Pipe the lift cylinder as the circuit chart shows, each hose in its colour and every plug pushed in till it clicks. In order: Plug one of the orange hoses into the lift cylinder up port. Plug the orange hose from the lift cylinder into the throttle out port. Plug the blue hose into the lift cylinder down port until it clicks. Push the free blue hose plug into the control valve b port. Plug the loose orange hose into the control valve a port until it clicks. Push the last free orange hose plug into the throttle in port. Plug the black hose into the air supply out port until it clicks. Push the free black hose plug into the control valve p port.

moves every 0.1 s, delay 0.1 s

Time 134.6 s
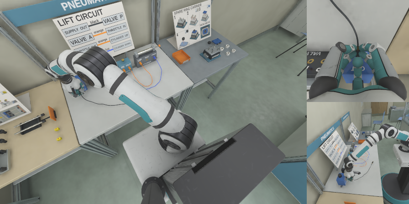C561 R371680368493599511408489538017t500481647i518494647m507507645r512483593l490495646e457571317

Rt500501500
hold
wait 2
R500498500
R499498501
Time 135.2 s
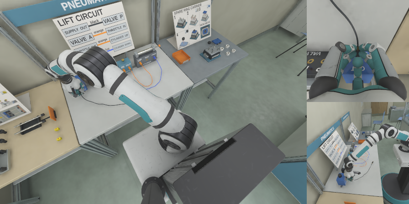C561 R371680368493599511408489538017t500482647i518494647m507507645r512483593l490495646e457571317

R498498503
R498498505
R498498505501501500500
R498498505
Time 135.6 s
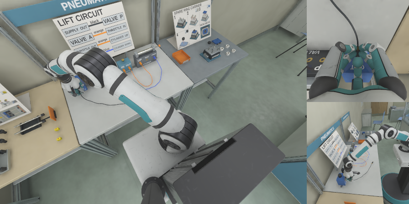C561 R370679369493599511408489538017t500482647i518494647m507507645r512483593l490495646e456573318

R498498504
hold
R500498502
hold
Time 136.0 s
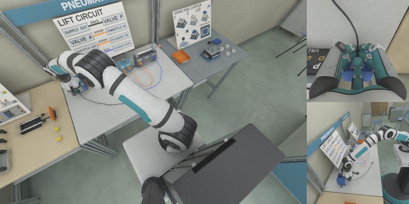C561 R369679371493599512409489539017t500481647i518494647m508505645r512483593l491493645e455575319

hold
R500498502t500502499
R499497503t500503498
R499497505t500505498
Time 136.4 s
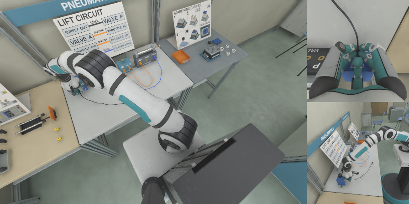C561 R369679371493599512409489539017t500481647i518494647m508505645r512483593l491493645e455575319

R498497506t500506497
R498497506t500508497
Rt500508496
R499497504
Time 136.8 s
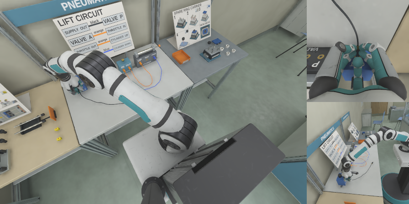C561 R368679372494599512409490539017t500482646i518493647m509504645r512483593l492493645e454576320

hold
R500498502t500499500i499501499
R501498501i498502499
R501498500t500501500
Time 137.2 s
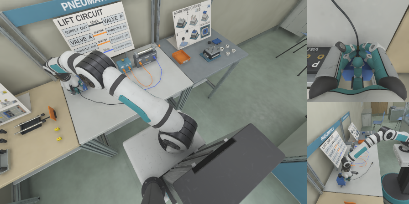C561 R368679372493599512409489539017t500481646i518494647m509505645r512483593l491493645e454577320

R502499498t500503500i499501500
Rt500504499
Rt500505498
hold
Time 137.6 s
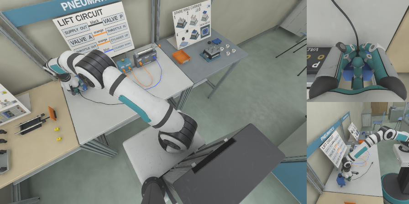C561 R368679372493599512409489539016t500482647i518494647m508505645r512483593l491494645e455575319

hold
Rt500499500m504506501l493498501
Rt500499499l493497500
Rm505506500
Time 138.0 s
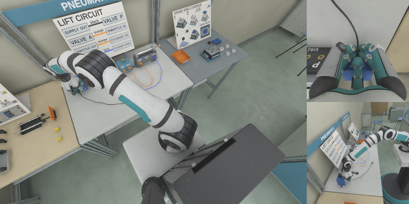C561 R368679372493599512409489539017t500482647i518494647m509507645r512483593l489493645e455575319

Rt500501498m505506500l493497500
Rt500503498m504505500l496499500
Rt500504498m502503499l499500500
Rt500505499
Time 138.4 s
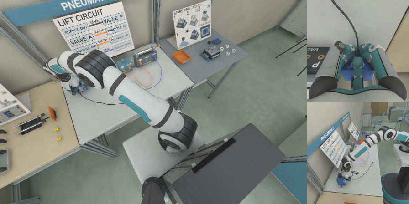C561 R368679372493599512409489539023t500482645i518494647m514514645r512483593l482491645e455575319

Rt500505500
Rt500504501
Rt500503501
Rt500501501
Rt500499500
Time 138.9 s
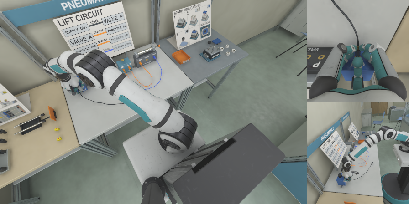C561 R368679371493599512409489539022t500484647i517495647m514514644r512483593l483491645e455575319

Rt500498498m500499500
R502500498t500497497
R504501496t500497497
R506501493500499500500t500499498
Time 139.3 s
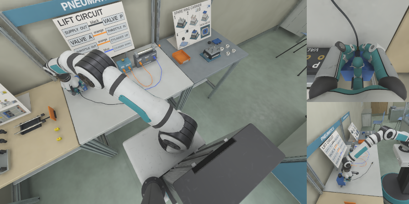C561 R369679371493599512409489539024t500481645i517495647m514514644r512483593l483491645e455575319

R507500492t500500501m499500501
R507501493t500501502m498501501l500501500
R505501495t500501502m498501502l500502501
Rm498501501l500503501
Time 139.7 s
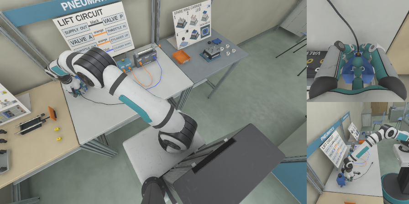C561 R371680368493599512408489538024t500481646i517495647m513514645r512483593l483491645e456572318

Rm498500501
hold
hold
Rm495494499l507503499
hold
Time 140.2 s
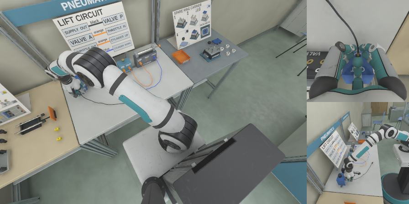C561 R371680368493599512408489538023t500481646i517495647m511515646r512483593l483494646e456572317

Rm495493499l508503499
Rm494492497l509503497
Rm494492496l510503496
Rm492492495l510504495
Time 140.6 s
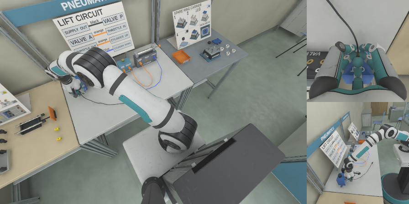C561 R371680368493599512408489538017t500481646i517495647m506508646r512483593l491497645e456572317

Rm492492495l510504495
Rl509505495
hold
R502499499
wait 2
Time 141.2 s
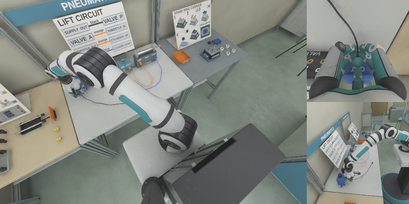C561 R371680368493599512408489538016t500481646i517495647m506507646r512483593l492497646e456572317

R500499500
R499498502
R498498505
R497497507500500501500
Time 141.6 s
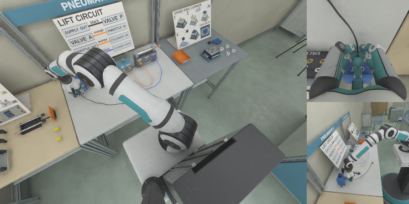C561 R371680368493599512408489538016t500481646i517495647m506505646r512483593l493495646e456572318

R496497508
R495496510
R494496512m490498496
R494496513l504511496
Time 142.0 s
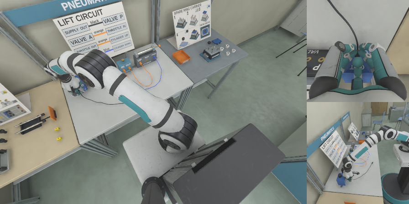C561 R369680371493599511408490538018t500479647i519493648m509501645r512483593l495490645e455575319

R495497512m489499496l505512496
R496498510
R496497509r500500501
hold
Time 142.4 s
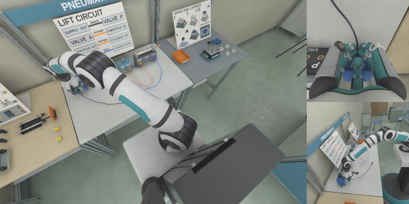C561 R368679372494599511408490538020t500478648i520492648m510499644r512483592l496489645e454577321

R498498505
R501498502
R503498500
R503499498m489499496
